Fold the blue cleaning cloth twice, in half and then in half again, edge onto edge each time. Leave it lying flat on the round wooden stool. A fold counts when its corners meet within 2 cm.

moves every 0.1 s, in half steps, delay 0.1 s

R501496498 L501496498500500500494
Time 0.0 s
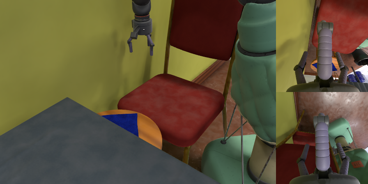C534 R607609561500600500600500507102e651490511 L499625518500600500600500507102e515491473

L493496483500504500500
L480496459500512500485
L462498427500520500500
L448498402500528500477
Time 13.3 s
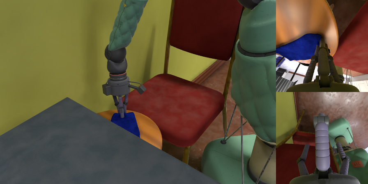C534 R607609561500600500600500507102e651490511 L474657447501598479494521598009e516523441

hold
hold
hold
L501496498502500501500
L502484494509500502500
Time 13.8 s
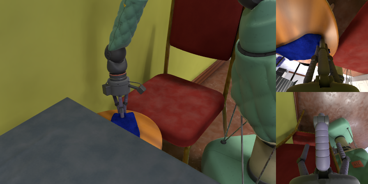C534 R607609561500600500600500507102e651490511 L474657446502598479494521598008e516523441

L502470489517500502500
L503458479530500502500
L501454472536500502500
L501464474530500502500
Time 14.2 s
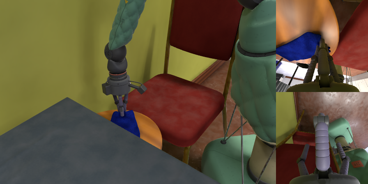C534 R607609561500600500600500507102e651490511 L475652445501599490494510599008e517518438

hold
hold
hold
hold
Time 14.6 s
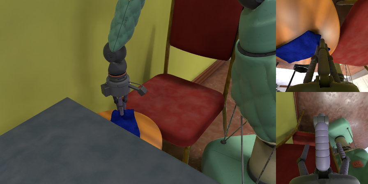C534 R607609561500600500600500507102e651490511 L475649442500600500494500600008e517512433

hold
L502484473
L503472447
L504468422e515478468
L507474410
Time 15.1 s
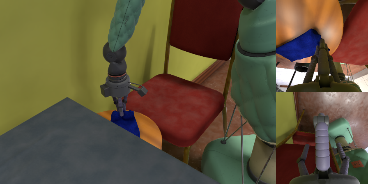C534 R607609561500600500600500507102e651490511 L475647437500600500494500600008e517510431

L508486406
L508492406
L508496406
L508496406
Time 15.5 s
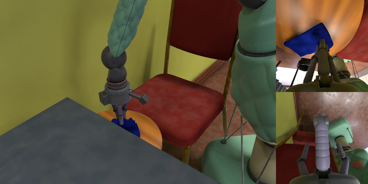C534 R607609561500600500600500507102e651490511 L476645422500600500494500600008e519508425

L508498406
L506498407
L505498412
L503500423
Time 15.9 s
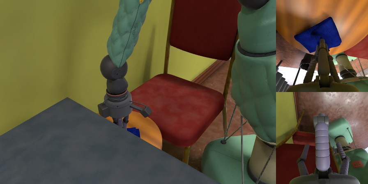C534 R607609561500600500600500507102e651490511 L477645406500600500494500600008e519508419

L503500447
hold
hold
hold
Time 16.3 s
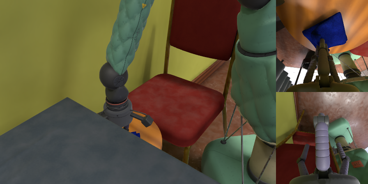C534 R607609561500600500600500507102e651490511 L478645398500600500494500600008e519509415

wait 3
L504500493
L506506487
L507522485
L504532490500500500527
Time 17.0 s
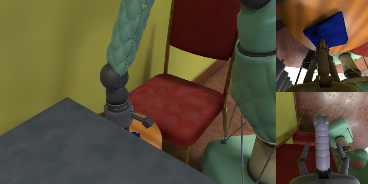C534 R607609561500600500600500507102e651490511 L478646397500600500494500600008e519510415

L504530495
hold
hold
hold
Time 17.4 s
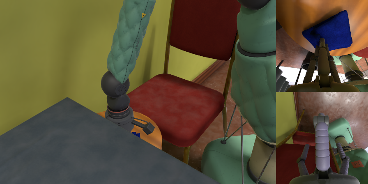C534 R607609561500600500600500507102e651490511 L478651396500600500494500600016e518513413

hold
L501496498500500500503
L501488493
L502478486500500500507
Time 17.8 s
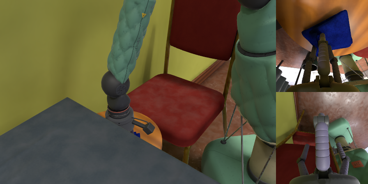C534 R607609561500600500600500507102e651490511 L478651396500600500494500600038e518514413

L500460482
L502446483500500500523
L506430490e530454508
L514420499500500500540
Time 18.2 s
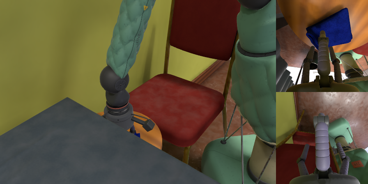C534 R607609561500600500600500507102e651490511 L478644393500600500494500600061e519510413

L535406515500500500534
L554398526
L566412531
L560434528
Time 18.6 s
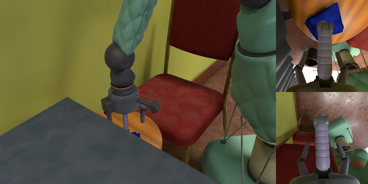C534 R607609561500600500600500507102e651490511 L484629396499600499494501600102e528498417

L540464519
L519484509
hold
L503496500
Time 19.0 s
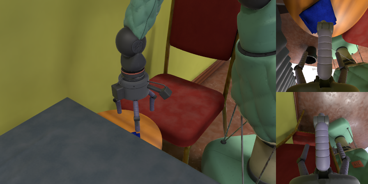C534 R607609561500600500600500507102e651490511 L491623399500600499494501600102e536490420

hold
hold
L482508490499500504472
L460522479498500511460
L435538465496500517460
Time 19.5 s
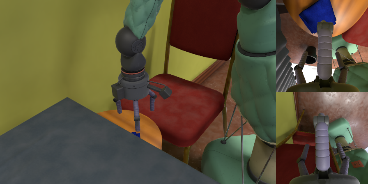C534 R607609561500600500600500507102e651490511 L490623399499600499494501600102e536490420

L422552459494500522460
L418564458492500525500
L422572461490500526460
L443568469490500523460e466564484
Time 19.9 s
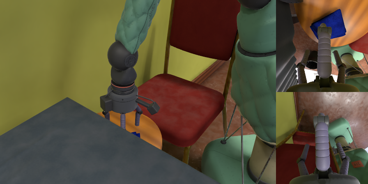C534 R607609561500600500600500507102e651490511 L478631393489599496494503600082e529499417

L463562478493500520460e476558487
L484556488495500512460e481548491
L494556495498500506460e478546492
L498550499500500503460e478540492
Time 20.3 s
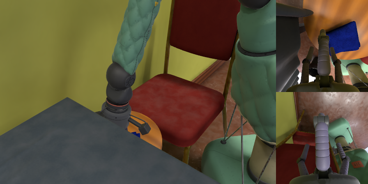C534 R607609561500600500600500507102e651490512 L470643389478597492494507600055e524509414

L501544498500500503462e487538494
L501530498e493530496
L501516498e498522499
Le500512500
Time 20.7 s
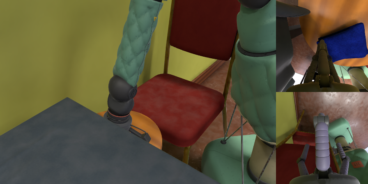C534 R607609561500600500600500507102e651490512 L470651389477597492494507600002e521515413

hold
hold
hold
L501476498
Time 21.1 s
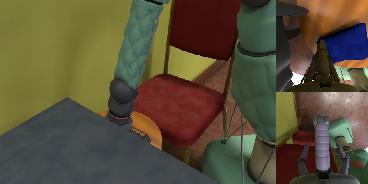C534 R607609561500600500600500507102e651490512 L470652389477597492494507600002e521517413

L503454500501500498526
L506432502501500496500
L515422505504500490540
L535412515506500484540
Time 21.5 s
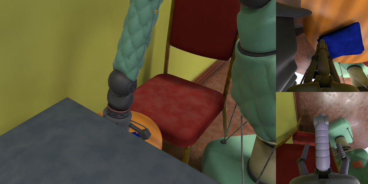C534 R607609561500600500600500507102e651490512 L470645389478597492494507600012e522511413

L556404524508500478540
L580406536510500474540
L594418542508500473540
L589438541508500475528
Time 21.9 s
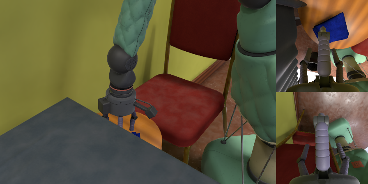C534 R607609561500600500600500507102e651490512 L479630394489599496494503600083e525496416

L573456532506500481500
L547476519
L523488510
hold
